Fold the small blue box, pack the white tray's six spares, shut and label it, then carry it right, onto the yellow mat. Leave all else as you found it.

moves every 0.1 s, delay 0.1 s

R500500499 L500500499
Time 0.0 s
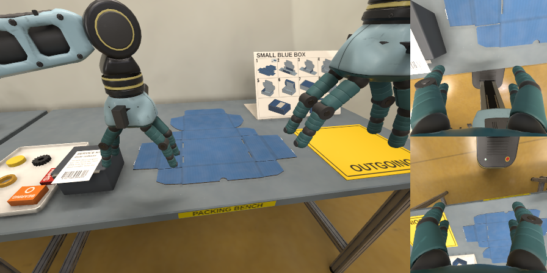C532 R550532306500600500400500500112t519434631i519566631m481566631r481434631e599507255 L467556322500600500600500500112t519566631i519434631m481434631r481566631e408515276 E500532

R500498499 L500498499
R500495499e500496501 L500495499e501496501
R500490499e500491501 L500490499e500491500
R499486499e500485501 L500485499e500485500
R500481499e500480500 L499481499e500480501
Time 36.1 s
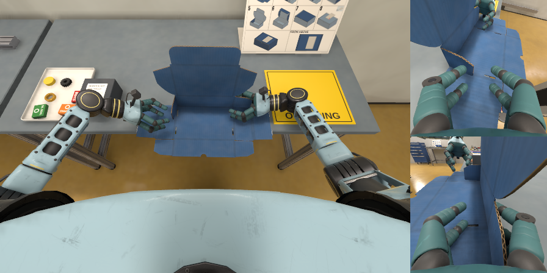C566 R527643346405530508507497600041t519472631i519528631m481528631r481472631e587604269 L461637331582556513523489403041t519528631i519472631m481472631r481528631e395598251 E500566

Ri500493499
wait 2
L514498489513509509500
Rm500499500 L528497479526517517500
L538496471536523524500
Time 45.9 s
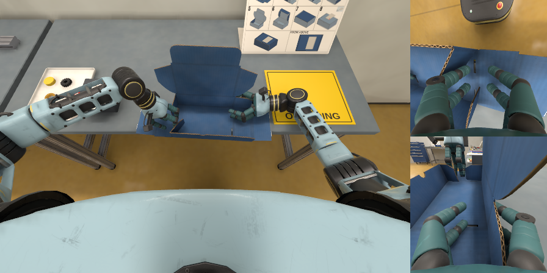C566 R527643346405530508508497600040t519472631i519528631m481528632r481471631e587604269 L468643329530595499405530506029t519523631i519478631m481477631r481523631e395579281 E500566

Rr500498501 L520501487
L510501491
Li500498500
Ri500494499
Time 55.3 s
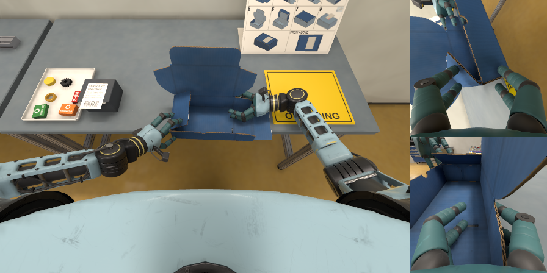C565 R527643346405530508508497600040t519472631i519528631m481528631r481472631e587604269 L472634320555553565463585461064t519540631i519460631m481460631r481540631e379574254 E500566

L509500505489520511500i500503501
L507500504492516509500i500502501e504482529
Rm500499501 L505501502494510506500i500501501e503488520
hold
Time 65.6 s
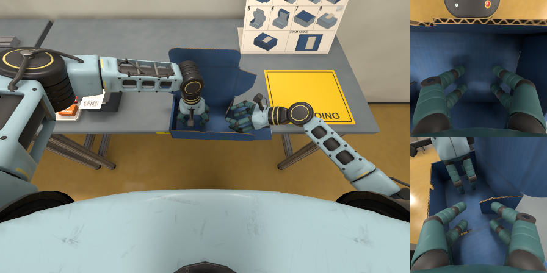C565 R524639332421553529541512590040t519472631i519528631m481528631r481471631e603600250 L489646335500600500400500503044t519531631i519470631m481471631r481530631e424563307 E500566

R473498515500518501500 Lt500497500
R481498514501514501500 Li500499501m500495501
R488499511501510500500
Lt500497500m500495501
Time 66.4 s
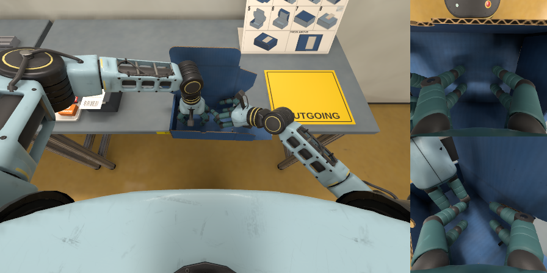C565 R513637338430554547560508580038t519472631i519526631m481528631r481471631e596605250 L489646335500600500400500503044t519530631i519470631m481470631r481530631e424563307 E500566

R513470481523456478500
R519478473523454477500i500501499 Lm500494500
R526484466523453477500
R531488461523453477500
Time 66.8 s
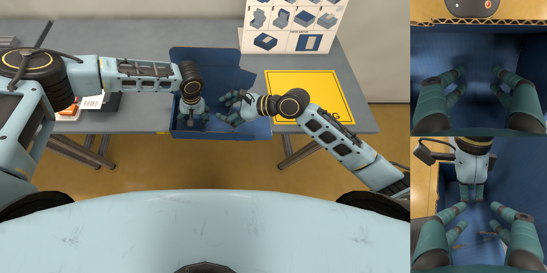C566 R517626332427562528516476596040t519472631i519528632m481528631r481472631e607595258 L489646335500600500400500503044t519530631i519470631m481470631r481530631e424563306 E500566

R533491459523453477500t500505500i500495500m500496500r500505500
R533495460523453477500 Lm500499500
R532499461523453477500m500496500 Lm500500501
R532503463523453477500t500508498i500488497m500488497r500512497 Li500499500m500501501
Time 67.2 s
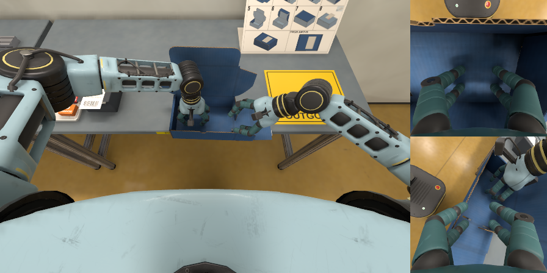C566 R528623318436576510458454578033t519476631i519525631m481525631r481475631e616583258 L489646335500600500400500503044t519530631i519470631m481466631r481530631e424563307 E500566

R531506464523454477500t500501500i500499500m500499500r500501500 Lm500502501
R529508467521458479500
R526509472518463481500t500497501 Lm500503500r500498501
R520508478513472485500m500502501 Lt499496500m500504500
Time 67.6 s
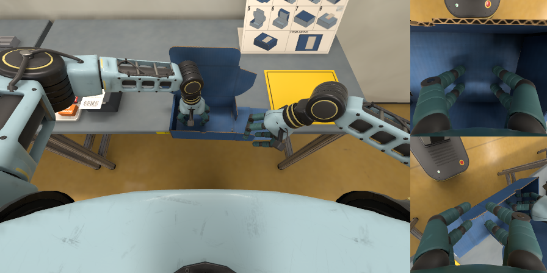C565 R538625306454589505416455531026t519479631i519521631m481521630r481479630e622572255 L489646335500600500400500503044t519531631i519470631m481466631r481530631e424563307 E500566

R514506485508481490500
R507504492504490494500 Lm500505500
hold
Lm500506500
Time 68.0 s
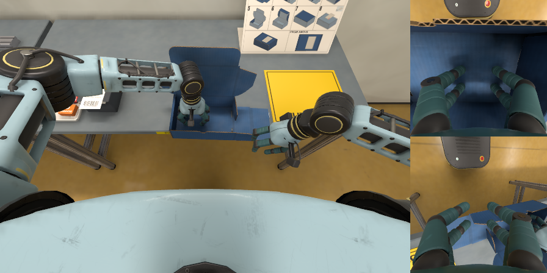C565 R544627300465594506406465503029t519477631i519522631m481523631r481477631e624566252 L489646335500600501400500503043t518530631i519470631m481467631r481531631e424563307 E500566

R500500501500499500500 Lt500497500m500507500
hold
Li500498501m500508500r500497500
hold
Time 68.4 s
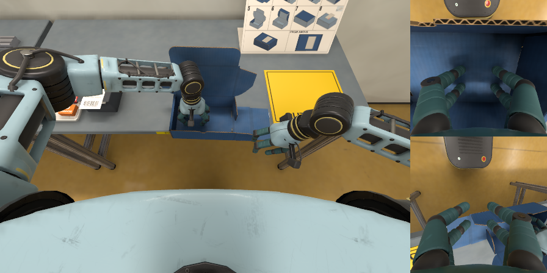C565 R544627300466594506406466501029t519477631i519522631m481523631r481477631e624566252 L489646335500600501400500503043t518530631i519470631m481467631r481531632e424563307 E500566

R498511501503500500500 Lm500509500
R497531504509501499500 Lt501497500
R496543504512501499500 Lm500508499
R496541504513501499500 Lm500508499
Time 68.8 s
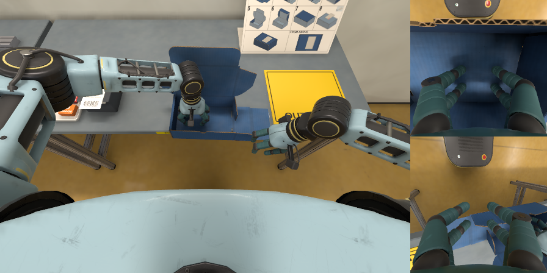C566 R544631301466594509406466500029t519477631i519523631m481523631r481477631e624568252 L489646335500600501400500503043t518530631i519471631m481469632r481531631e424563307 E500566

R498529509510500500500
R501516520506500500500 Lr500497500
R502507531 Lm500500499
R499502538 Lt500499500m500495501
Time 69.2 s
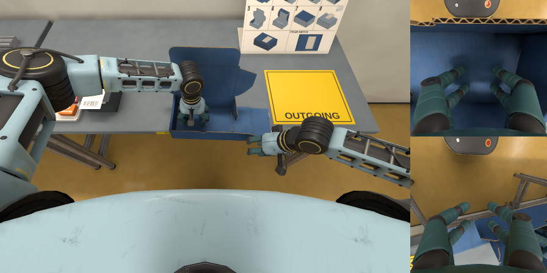C565 R544642304466592520406466496029t519477631i519523631m481523631r481477631e622573250 L489646335500600500400500503043t519529631i519470631m481476631r481530631e424563307 E500566

R494500539498500500500 Lm500494501r500497500
R488499538495500500500
R481498535491501500500 Lt501500500m500495500
R475499532488501500500 Lt500501500m500495500
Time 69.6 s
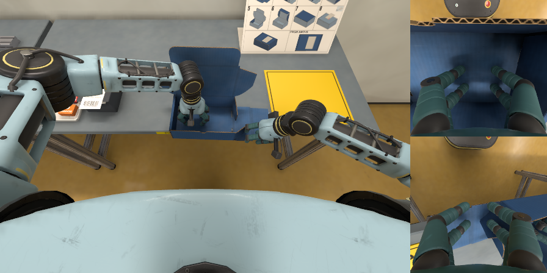C565 R542643317466592518406466497029t519477631i519523631m481523631r481477631e617581256 L489646335500600500400500503043t519528631i519470631m481474631r481530631e424563307 E500566

R469499525487500498500 Lm500495500
R464500518488500495500
R462501510491500492500 Lr500497500
R461502502495500490500
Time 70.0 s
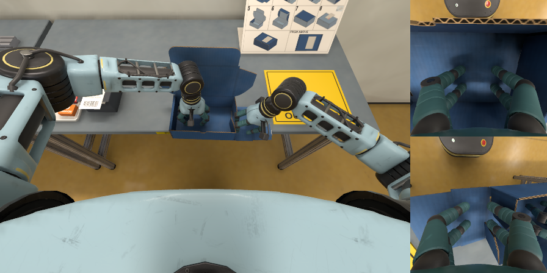C566 R533643325468595505405468502028t519477631i519522631m481523631r481477631e605591269 L489646335500600500400500503043t519529631i519470631m481469631r481530631e424563306 E500566

R467502497498501490500i500502500
R476501495500501493500 Lt500501501i500498501m500499501
R486501496i500502500 Lt500502501
R493500498501500498500
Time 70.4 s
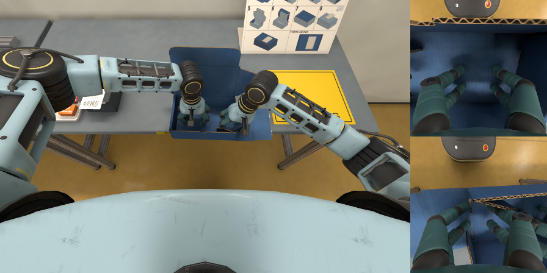C566 R523643325478598500403478504029t519477631i519523631m481523631r481477631e594595277 L489646334500600500400500503043t519529631i519470631m481469631r481530631e424563306 E500566

Lm500500501
hold
R509499499500500502500 Lt500503501i500498501
R527497500501500506500
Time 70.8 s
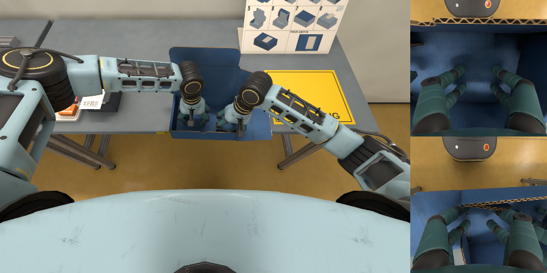C566 R521643325480598501402479504030t519477631i519523631m481523631r481477631e593595278 L489646334500600500400500503043t519529631i519470631m481469631r481530631e424563306 E500566

R543496498503500508500 Lm500501500
R552495494507500509500
R551495486510499505500
R546495476513500500500 Lt500504501
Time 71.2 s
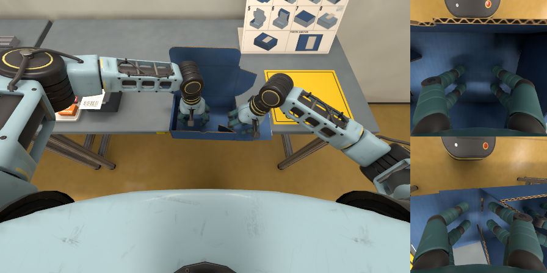C566 R532642324472596504404472503030t519477631i519524631m481523631r481477631e604591270 L489646334500600500400500503043t519529631i519470631m481469631r481530631e424563306 E500566

R539498464515501491500t500490500i500509500m500510500r500490500
R534502453517503482500 Li500497501
R530509451522506477500t500492500 Lm500501500
R529517456530507477500
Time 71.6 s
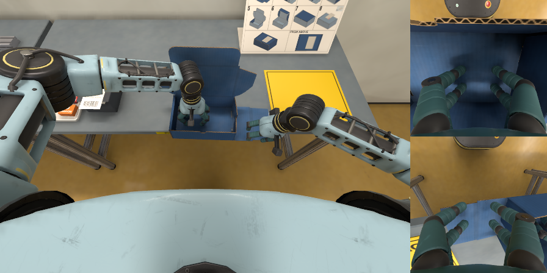C566 R547642314479595521402479500043t519470631i519529631m481529631r481471631e618579256 L489646335500600500400500503043t519530631i519471631m481470631r481530631e424563307 E500566

R527525468538507483500
R524532478545505490500
R520535487549502495500 Li500496500
R517533496551499497500
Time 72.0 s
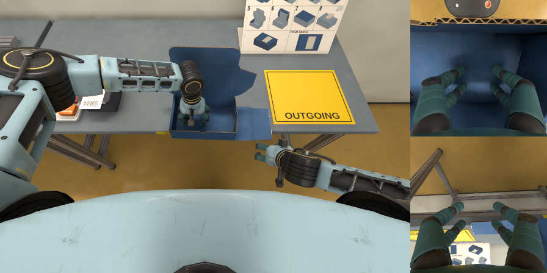C566 R558649304503581558400500505049t519467631i519532631m481532631r481467631e622576244 L489646335500600500400500503043t519530631i519471631m481470631r481530631e424563307 E500566

R513527509550498497500 Lt499504500i500496501
R510519527547498498500e469546491 Li500496501
R506512534537498498500
R502506526523499499500 Lt500503501
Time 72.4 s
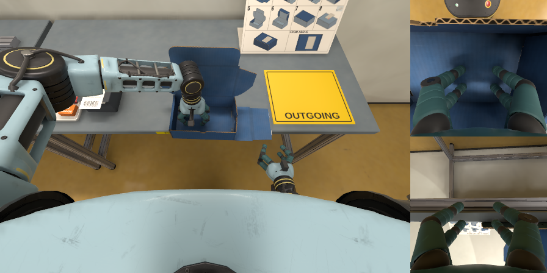C565 R564658307505537593400500505049t519467631i519533631m481533631r481467631e615587236 L489646335500600500400500503044t518531631i519470631m481470631r481530631e424563307 E500566

R500502514
R499501505
hold
Lt500502501m500502501
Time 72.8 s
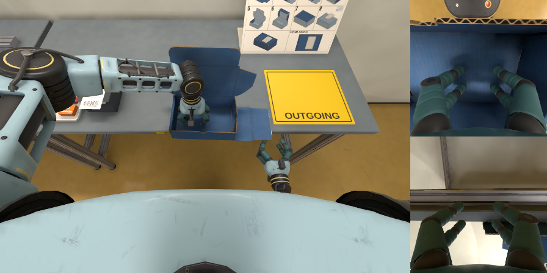C566 R565659314504517598400500504049t519467631i519533631m481533631r481467631e610593237 L489646335500600500400500503045t518531631i519470631m481470631r481530631e424563307 E500566

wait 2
R499500501 Lt501502501
R500501502
Lt501501501
Lm500501500r500500501
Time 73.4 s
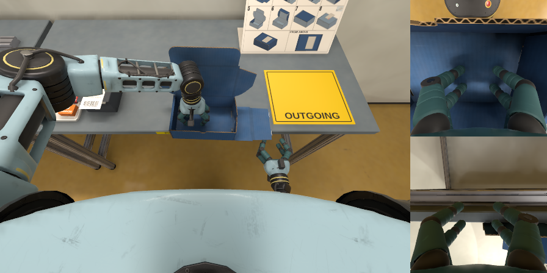C566 R565659314504517598400500504049t519467631i519533631m481533631r481467631e610594237 L489646335500600500400500504045t518531631i519469631m481470631r481528631e424563307 E500566

hold
hold
R499485501491495502500 Lr500501500
R499470502481491504500 Li500498501
R498461502474487506500 Lt500501500r500502500
